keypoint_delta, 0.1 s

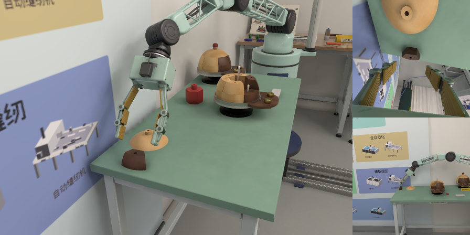R -124 415 760, -22 75 -62, 94 1 -33, 102. Base. Camera 512, -1 43 90, 100 2 0

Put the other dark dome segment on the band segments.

R488518487496489489496487487
